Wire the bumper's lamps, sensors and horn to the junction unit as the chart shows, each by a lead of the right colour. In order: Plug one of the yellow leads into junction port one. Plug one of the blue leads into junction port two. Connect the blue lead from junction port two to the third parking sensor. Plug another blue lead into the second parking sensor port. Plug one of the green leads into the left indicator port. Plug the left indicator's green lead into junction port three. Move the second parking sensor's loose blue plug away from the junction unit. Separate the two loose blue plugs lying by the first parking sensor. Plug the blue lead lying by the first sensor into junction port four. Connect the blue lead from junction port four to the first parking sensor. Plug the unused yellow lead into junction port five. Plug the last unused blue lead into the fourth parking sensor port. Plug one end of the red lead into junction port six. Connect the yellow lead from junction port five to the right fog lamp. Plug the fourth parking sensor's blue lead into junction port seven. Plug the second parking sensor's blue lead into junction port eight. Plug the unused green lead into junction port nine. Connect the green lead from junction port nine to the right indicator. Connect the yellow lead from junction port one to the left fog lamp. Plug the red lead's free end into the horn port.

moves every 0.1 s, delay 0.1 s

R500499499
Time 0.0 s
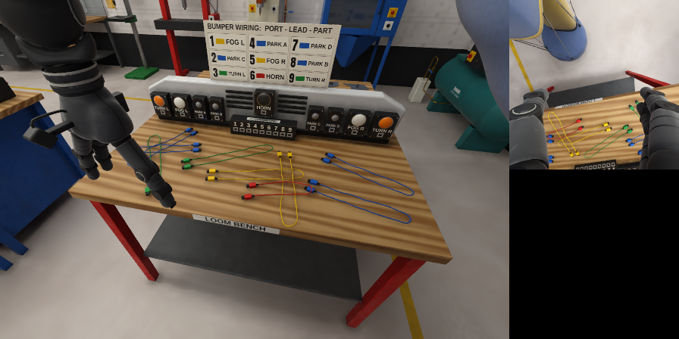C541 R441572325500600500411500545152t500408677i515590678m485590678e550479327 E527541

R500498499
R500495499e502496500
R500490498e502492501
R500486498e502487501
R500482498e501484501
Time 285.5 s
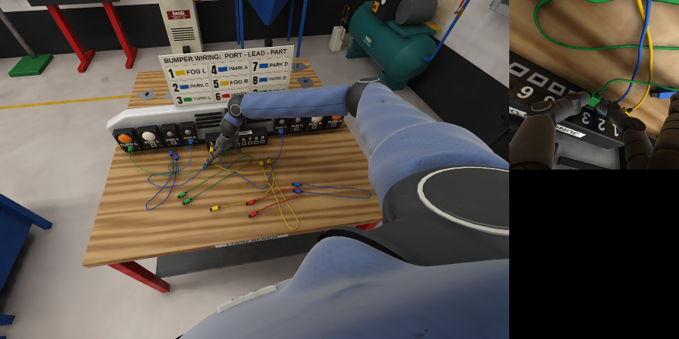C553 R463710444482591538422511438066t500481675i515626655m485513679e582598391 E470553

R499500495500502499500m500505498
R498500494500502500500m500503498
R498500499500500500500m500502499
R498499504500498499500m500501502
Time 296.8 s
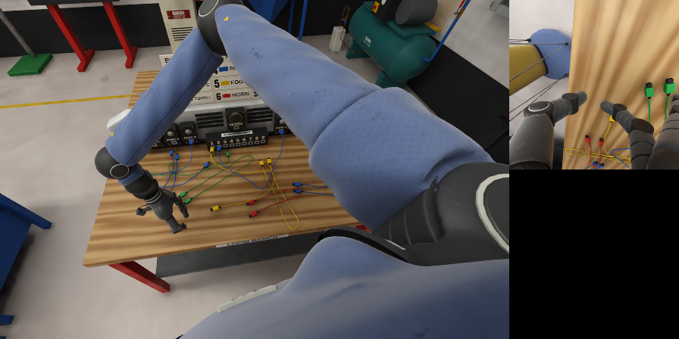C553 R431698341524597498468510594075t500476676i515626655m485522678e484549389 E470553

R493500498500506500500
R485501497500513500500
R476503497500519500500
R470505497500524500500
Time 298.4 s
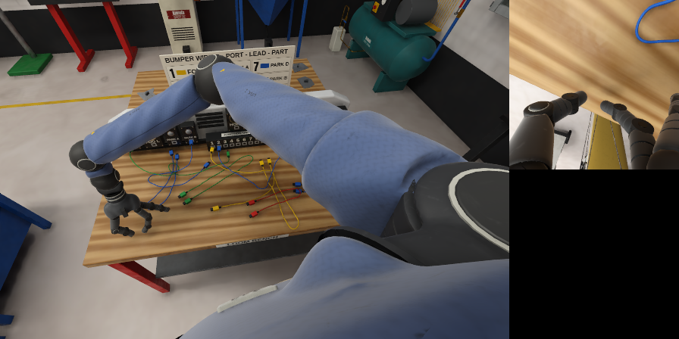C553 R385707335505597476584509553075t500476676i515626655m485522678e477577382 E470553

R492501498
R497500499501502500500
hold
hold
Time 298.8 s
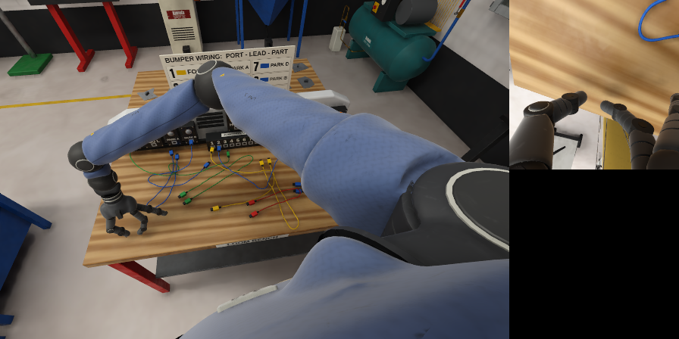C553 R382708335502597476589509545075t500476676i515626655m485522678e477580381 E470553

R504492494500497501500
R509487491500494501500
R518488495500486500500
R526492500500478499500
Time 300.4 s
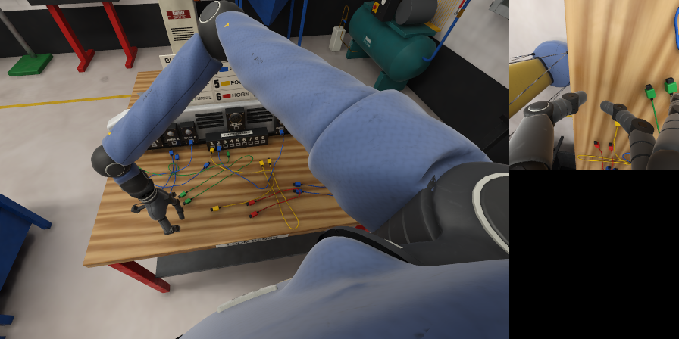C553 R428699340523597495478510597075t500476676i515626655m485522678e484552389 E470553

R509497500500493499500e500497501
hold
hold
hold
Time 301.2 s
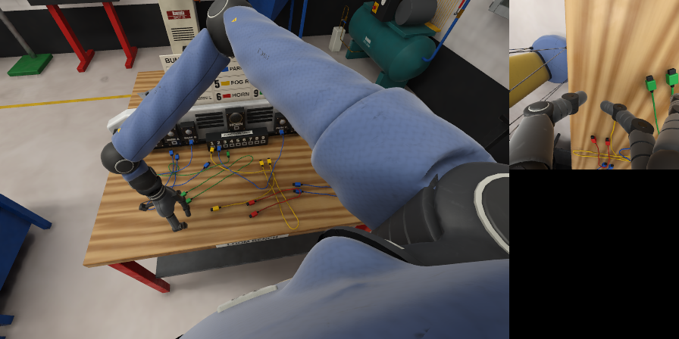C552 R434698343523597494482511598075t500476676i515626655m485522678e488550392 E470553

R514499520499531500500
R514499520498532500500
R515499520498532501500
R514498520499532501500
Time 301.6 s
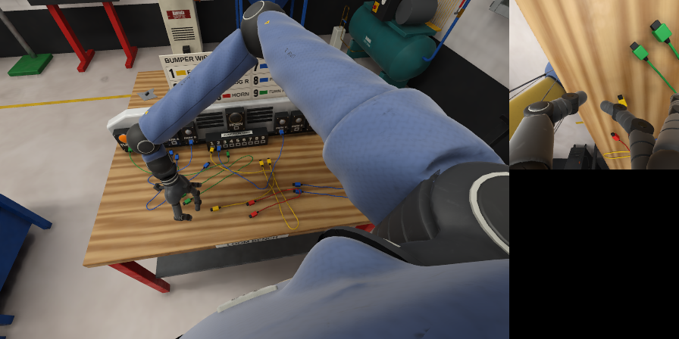C553 R439698351518597482528513595075t500476676i515626655m485522678e507555398 E470553

R515498519499531501500
R515498520499532501500
R515499520500532501500
R515499520500532501500e552508504
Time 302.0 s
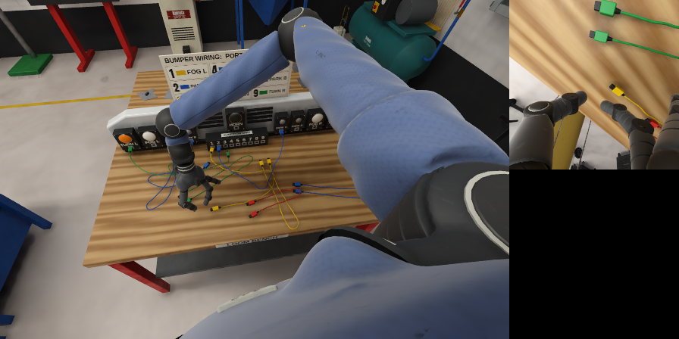C553 R445698360506597475568514572075t500476676i515626655m485522678e529560403 E470553

R516499519499532502500
R515498519500532502500
R516498519500532501500
R515498519500532501500
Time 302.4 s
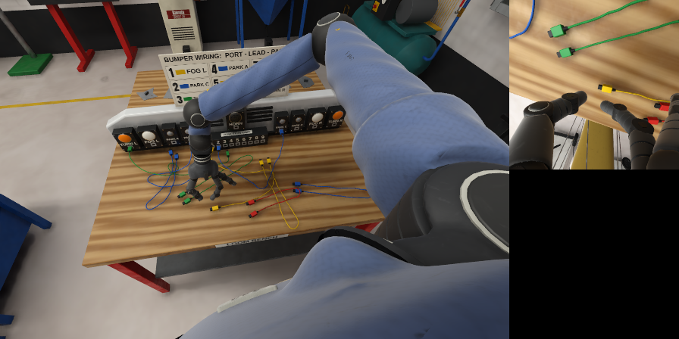C553 R451697369492597475593516532075t500476676i515626655m485522678e551563404 E470553

R515499518500531502500
R515498519501532502500e543506493
R515499519501532501500
R514498518501532502500
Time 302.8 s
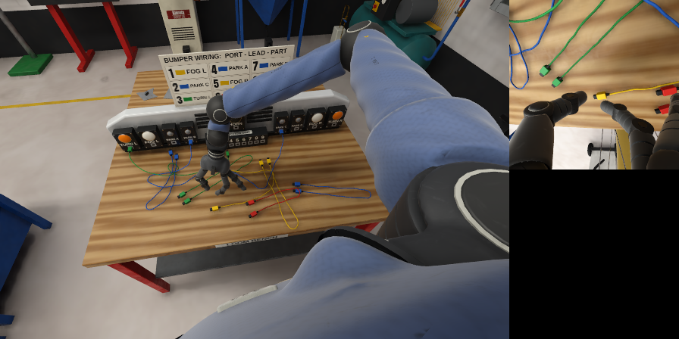C553 R457697378480596482597517485075t500476676i515626655m485522678e570567402 E470553

R515499517501532502500
R516499518501532501500
R514498518501532501500
R514499518501532501500e522502493
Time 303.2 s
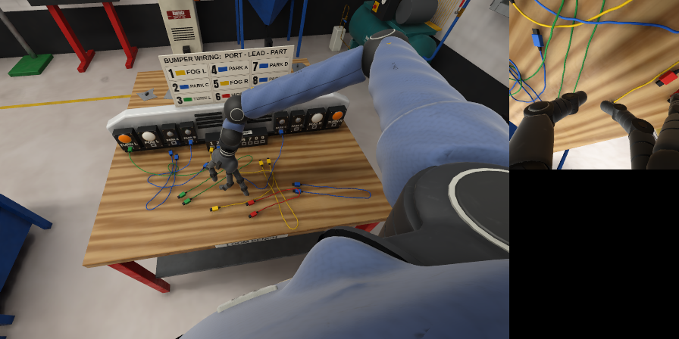C553 R463697387473596495580519442075t500476676i515626655m485522678e584569398 E470553

R514498518502532501500
R513498518502532500500
R513498518501532500500
R514499518501532500500
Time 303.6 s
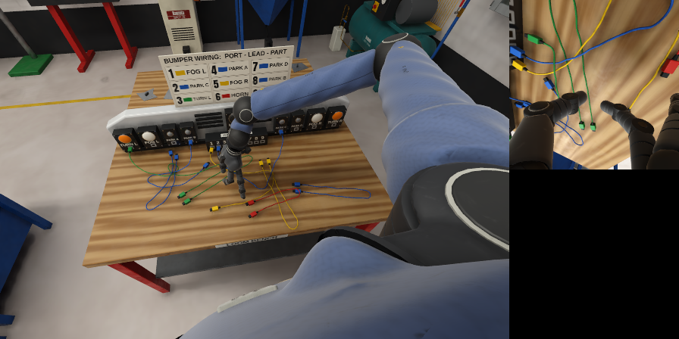C553 R469697396473596509544521413075t500476676i515626655m485522678e592571396 E470553

R514499518502532500500
R513498518502532500500e498500501
R513498518502532499500e493500503
R513498518502532499500e489502503
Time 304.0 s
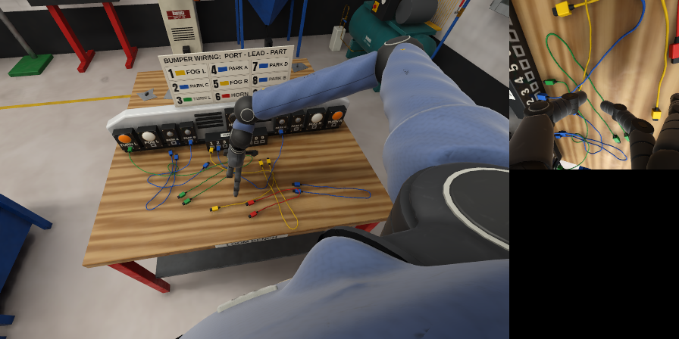C553 R475697404480595522499522403075t500476676i515626655m485522678e593572395 E470553

R512498518502532499500
R512498518501532498500
R512498518501532498500
R512498519501532498500
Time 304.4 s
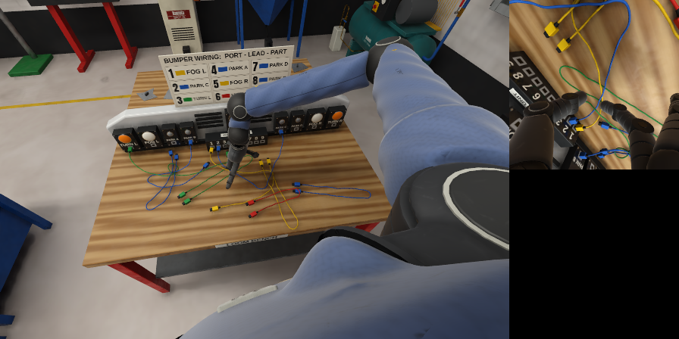C553 R481697413494595530454524414075t500476676i515626655m485522678e588573396 E470553

R513499519501532498500e477500506
R512499519501532498500e470485510
R511498518501532498500e464471513
R512497519500532498500e462466512
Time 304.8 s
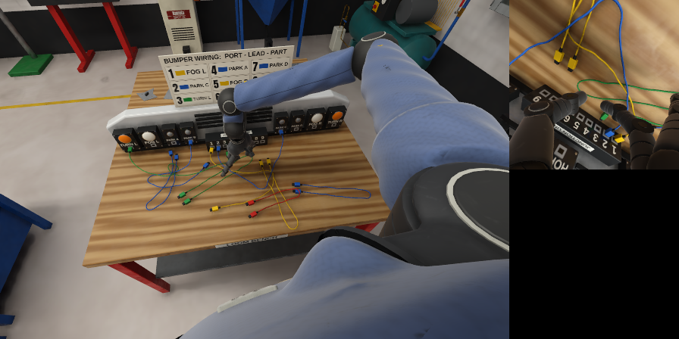C553 R487697422509595530421525445075t500476676i515626655m485522678e579571399 E470553

R513497520500533498500e463468510
R513497520500533498500e469481506
R512498519499531498500e473487504
R511499518499528498500e477493503
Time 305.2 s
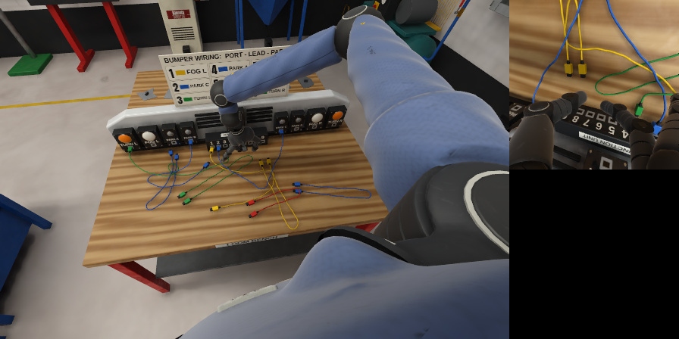C553 R494697431524594522405527488075t500476676i515626655m485522678e566559403 E470553

R507504516500521498500
R502510515500513499500
R498515513
R495516511500501500500
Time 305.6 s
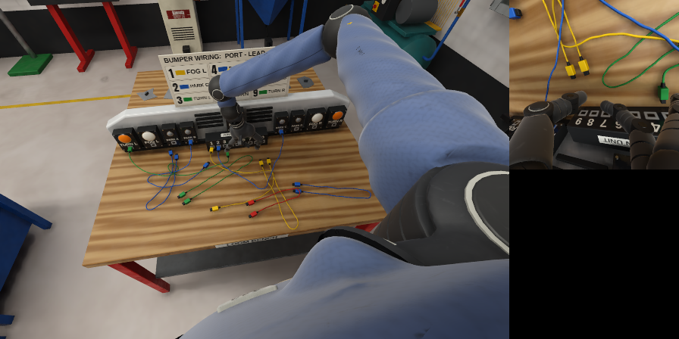C553 R496700438531594514405529514075t500476676i515626655m485522678e558559404 E470553

R496509505
hold
R500498498501500500500
hold
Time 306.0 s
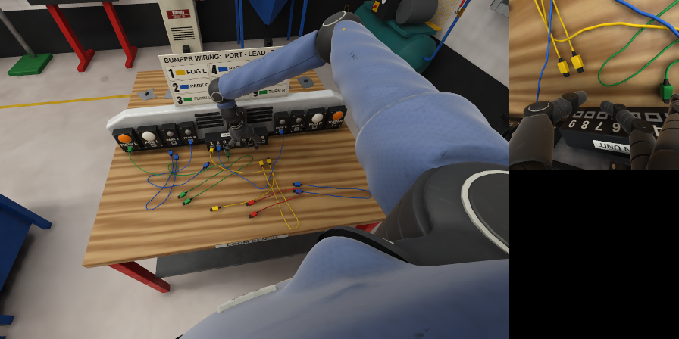C553 R495704440531594513405529514075t500476676i515626655m485522678e555562403 E470553

hold
R500502499
R500505499
R500507499
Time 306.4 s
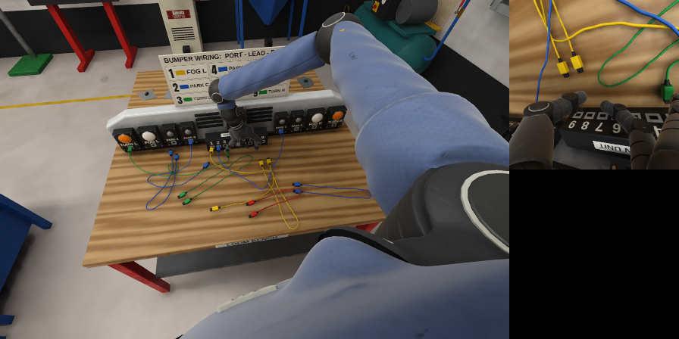C553 R495705440531594514405529514075t500476676i515626655m485522678e555562404 E470553

R500506499
hold
hold
hold
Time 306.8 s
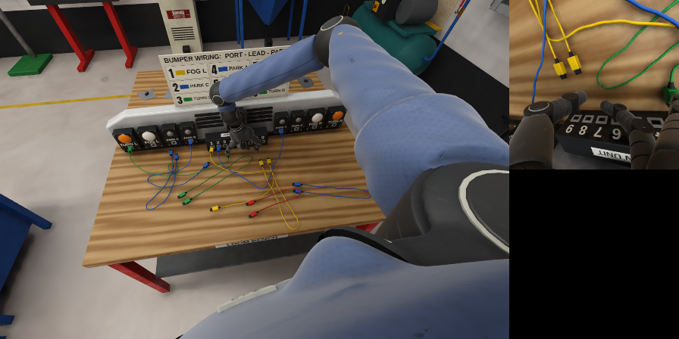C553 R495708440531594514405529514075t500476676i515626655m485522678e554564403 E470553

R500499498
hold
R497499498
R494498498
R492498498
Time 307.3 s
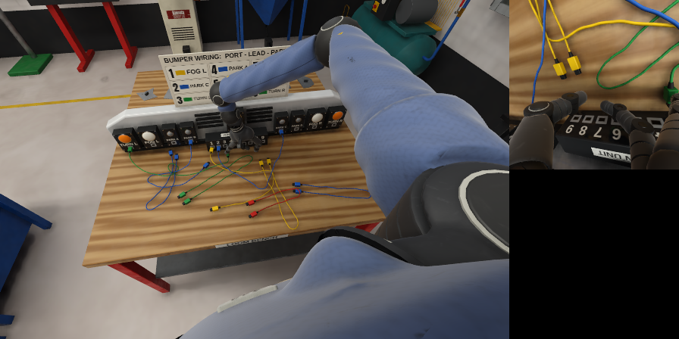C553 R495708440531594514405529514076t500476676i515626655m485522678e554564403 E470553

R492499498i500499501
R493500497
R493500497
R494501498i500500499
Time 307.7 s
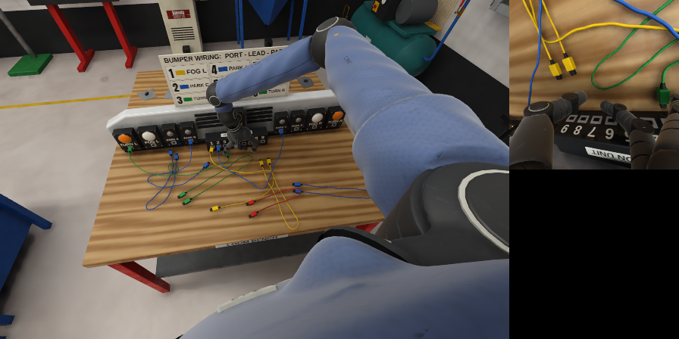C553 R492708440531594514405529514075t500476676i515626656m485522678e551565403 E470553

R496503498i500501499
R498502498i500501499
hold
hold
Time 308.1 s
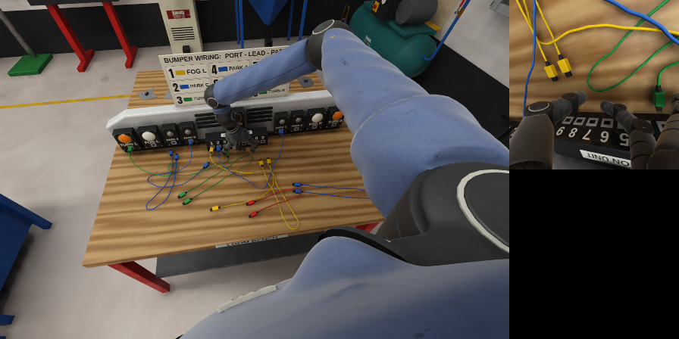C553 R490710439531594514405529514076t500476676i515627655m485522678e550566403 E470553

hold
hold
hold
R499497498
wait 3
R501493499e500497500
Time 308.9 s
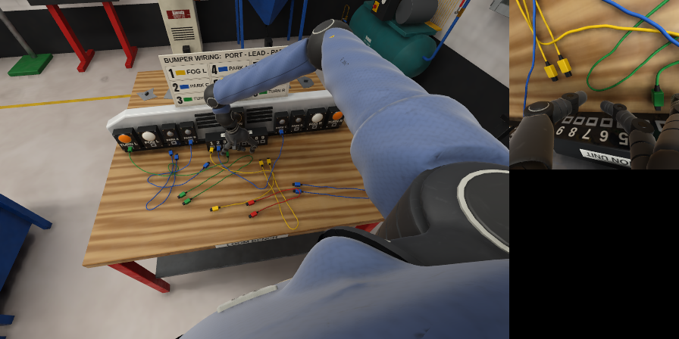C553 R490709439531594514405529514076t500476676i515626655m485522678e550566403 E470553

R503489499e501493501
R507489500
R512494500
R513498501
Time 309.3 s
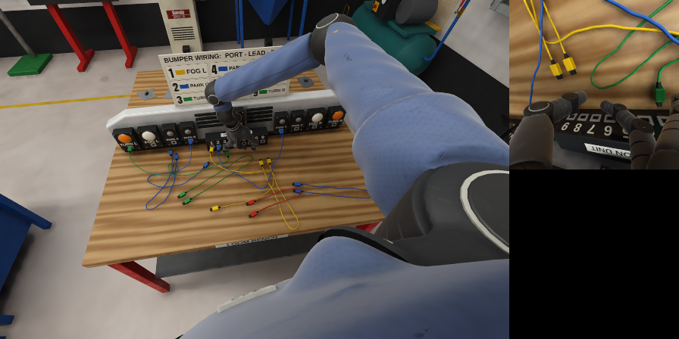C553 R492706440531594514405529514076t500476676i515626655m485522678e551563404 E470553

R509502500
R504504499
R501504499
R500502499
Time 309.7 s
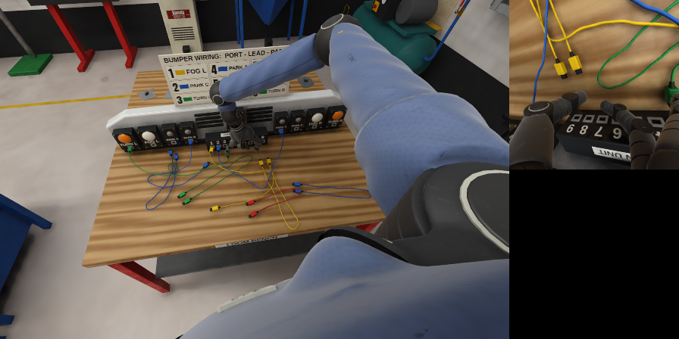C553 R495707440531594514405529514076t500476676i515626655m485522678e554563403 E470553

hold
Ri500499501
Ri500497503
Ri500495505
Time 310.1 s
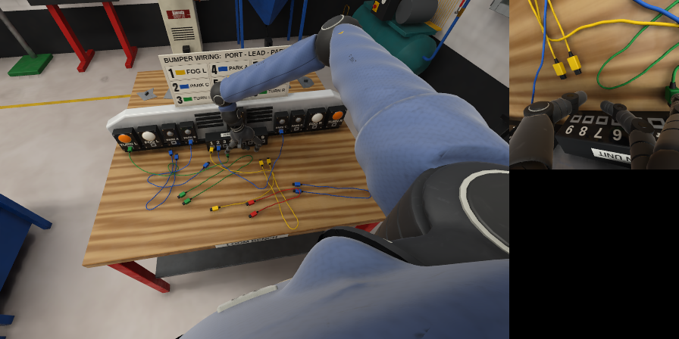C553 R495708441530594514405528514076t500476676i515627655m485522678e555564403 E470553

R497499498i500493506
R495498497i500494506
R493499497
R493500497i500499501
R493501497i500503497
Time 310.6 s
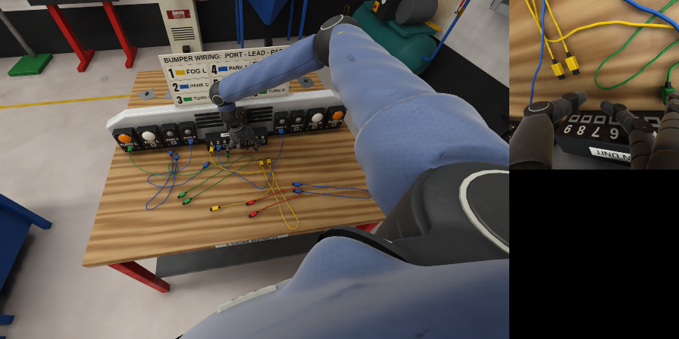C553 R493707440530595514405528514074t500476676i515623659m485522678e554564403 E470553

R494502498i500505495
R495504498i500506494
R495504498i500505495
hold
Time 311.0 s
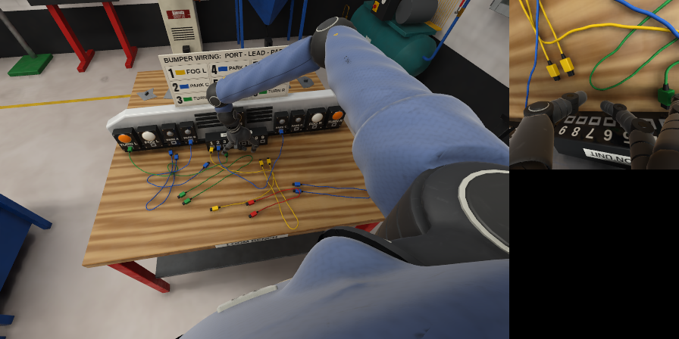C553 R491709440530594514405528514076t500476676i515628654m485522678e551565403 E470553

Ri500498501
Ri500496503
Ri500497503
Ri500500501
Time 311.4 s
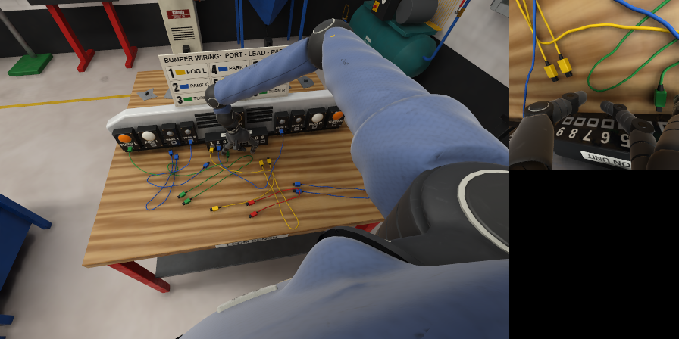C553 R491710440531594514405529514076t500476676i515627654m485522678e550566403 E470553

hold
Ri500499501
hold
hold
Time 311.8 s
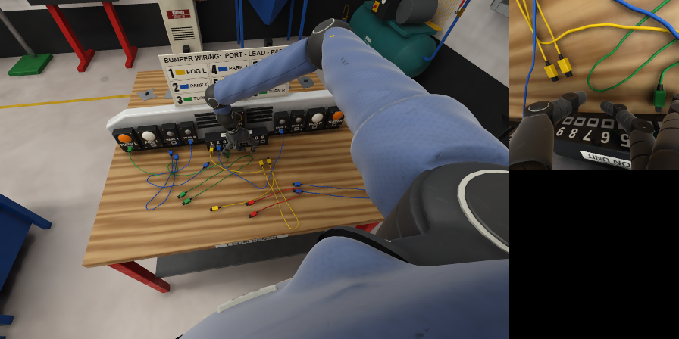C553 R491710440531594514405529514076t500476676i515627655m485522678e550566403 E470553

hold
hold
hold
hold
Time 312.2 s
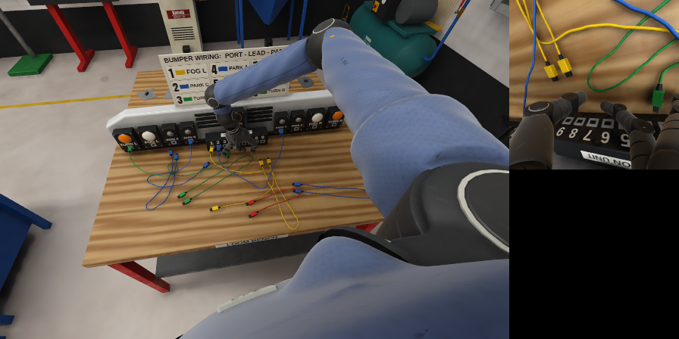C553 R491710440531594514405529514076t500476676i515626655m485522678e550566403 E470553

hold
hold
hold
hold
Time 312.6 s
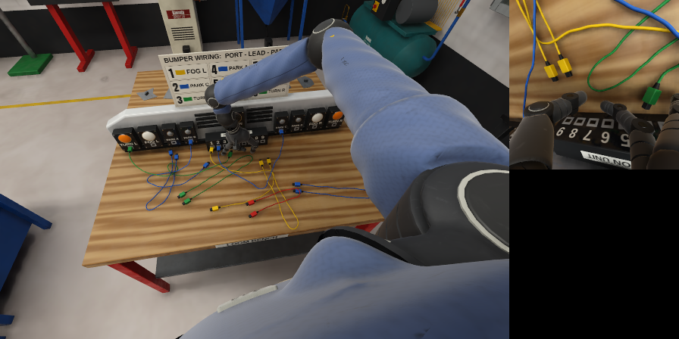C553 R491710440531594514405529514076t500476676i515626655m485522678e550566403 E470553

hold
hold
hold
hold
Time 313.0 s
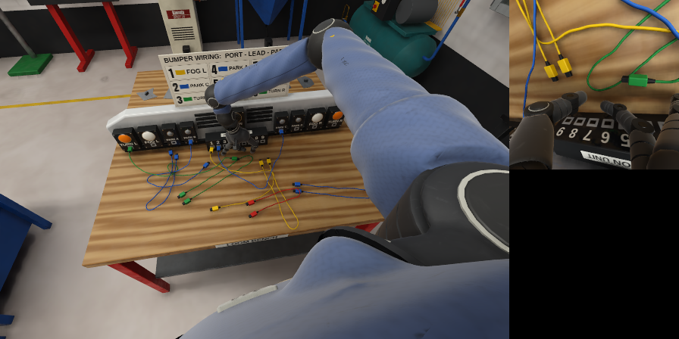C553 R491710440531594514405529514076t500476676i515626655m485522678e550566403 E470553

hold
hold
hold
hold
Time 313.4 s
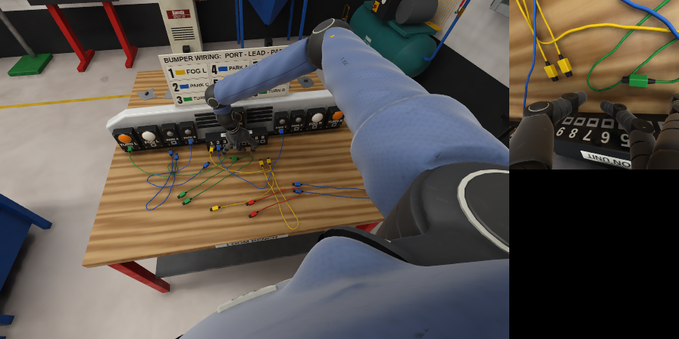C553 R491710440531594514405529514076t500476676i515626655m485522678e550566403 E470553

R500488495
R501478491
R501474490
R502478490e504487501
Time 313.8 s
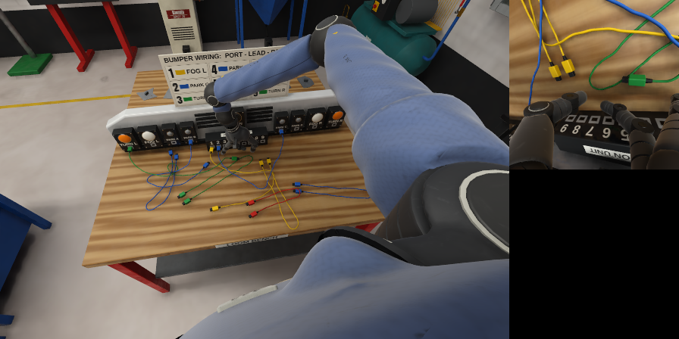C553 R491705438531594514405529514076t500476676i515626655m485522678e552563403 E470553

R500486493e499491501
Re498499500
R499499498
hold
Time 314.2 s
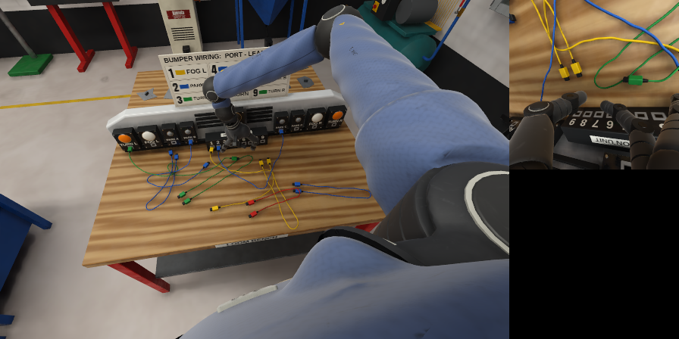C553 R491700436531594514405529514076t500476676i515626655m485522678e553559404 E470553

Ri500493506
Ri500482514
Ri500482514
R500498499i500481512
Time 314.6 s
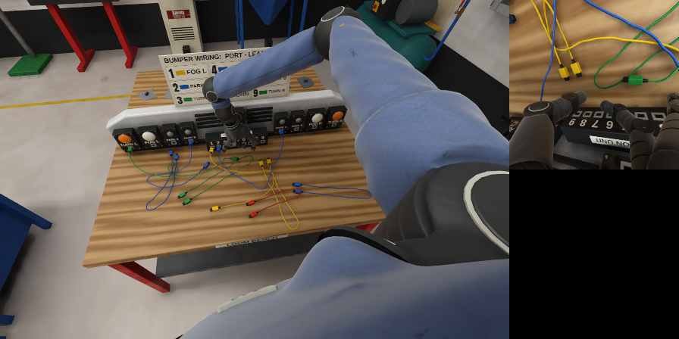C553 R491700436531594514405529514072t500476676i515620661m485522678e553559404 E470553

Ri500480511
Ri500480510
Ri500479509
Ri500479507
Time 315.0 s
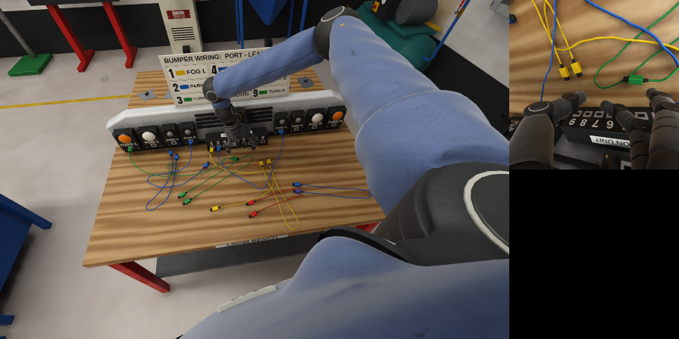C553 R491700436531594514405529514060t500476676i515596676m485522678e553559404 E470553

Ri500478506
Ri500482504
Ri500485502
Ri500489500
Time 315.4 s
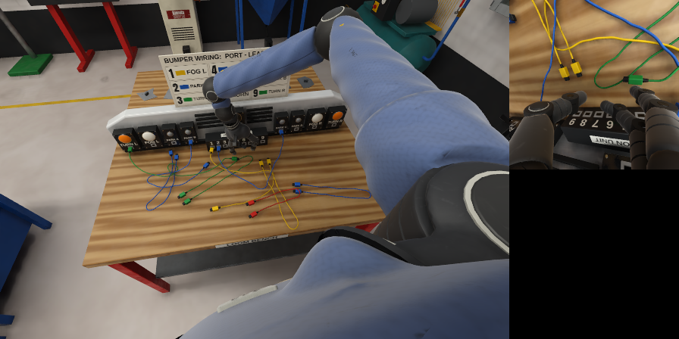C553 R491700436531594514405529514048t500476676i515571684m485522678e553559404 E470553

Ri500492500
R499498498500501500500i500493499
R496499498500506502500i500493499
R492499497500512505500i500494499
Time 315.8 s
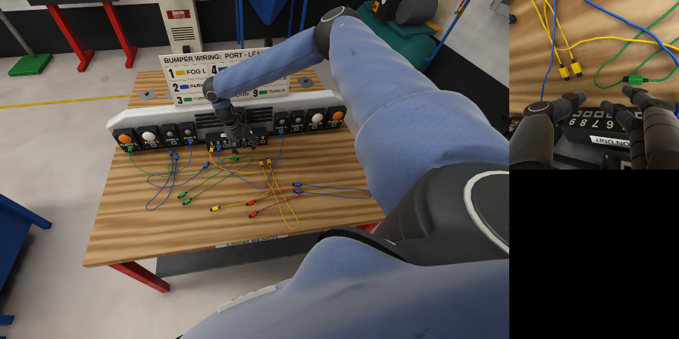C553 R491700436531594514405529515042t500476676i515559684m485522678e553559404 E470553

R488499496501519508500i500494499
R485499496502524510500i500494498
R483501495503527511500i500494498
R482502494504528511500i500494498
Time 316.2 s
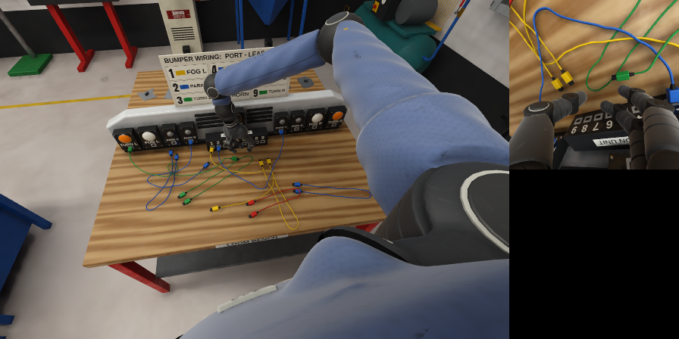C553 R486700435524597508410519539038t500476676i515550682m485522678e557563403 E470553

R482503494506529510500i500494498e509511498
R482505495507529509500i500494498
R483506494507527509500i500494498
R484506494507525508500
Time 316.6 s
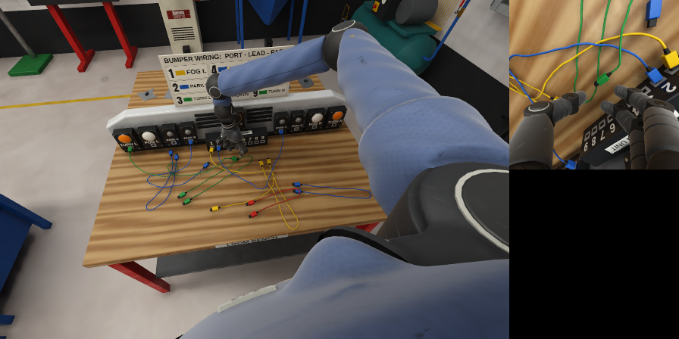C553 R478703433513599508433503574034t500476676i515543680m485522678e560567402 E470553

R487505495506520505500
R490503497505514504500
R495501497503507502500
hold
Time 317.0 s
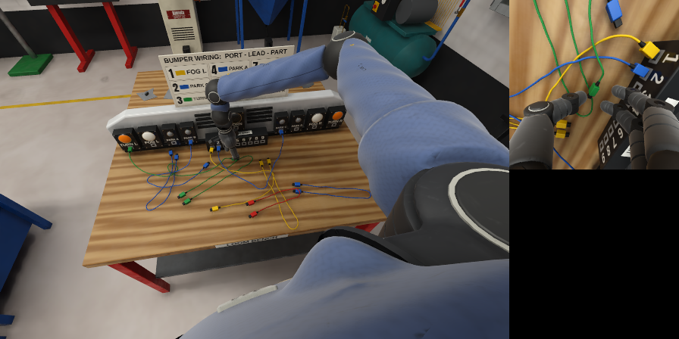C553 R472705432508599514458491590032t500476676i515539679m485522678e562572402 E470553

hold
hold
R498506501497498500500
R498513503494496500500
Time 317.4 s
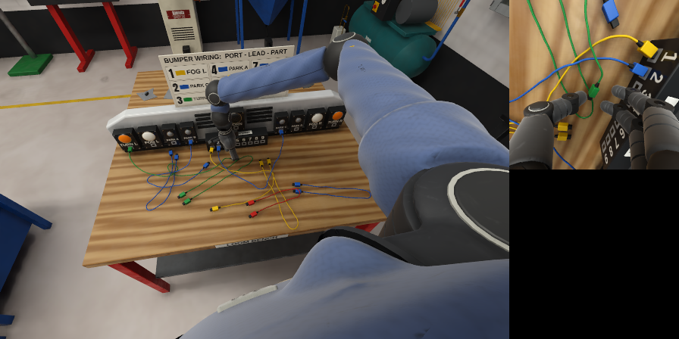C553 R472706431508599514460490591032t500476676i515539679m485522678e562573402 E470553

R498514503495496500500
R499511501e495507499
R500510499e496505499
R500509498e496506499
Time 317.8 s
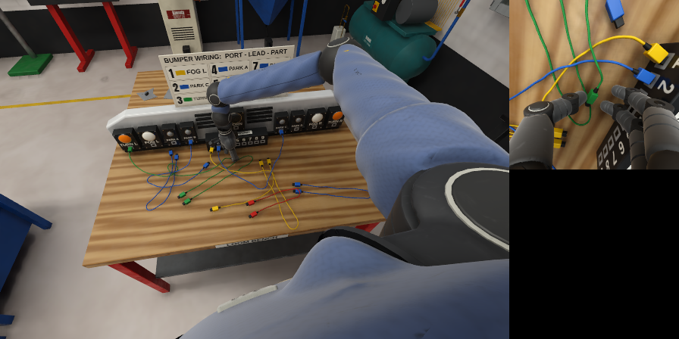C553 R471711433507599508456496590032t500476676i515539679m485522678e559576401 E470553

R500505498500500500500
hold
hold
hold
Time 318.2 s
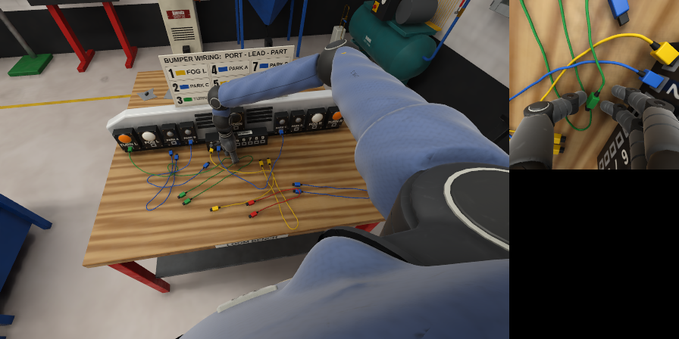C553 R471714433507599508456496590032t500476676i515539679m485522678e558577401 E470553

Rt500510500m500491500
hold
Rm500491500
Rm500496500
Rt500504500m500494500
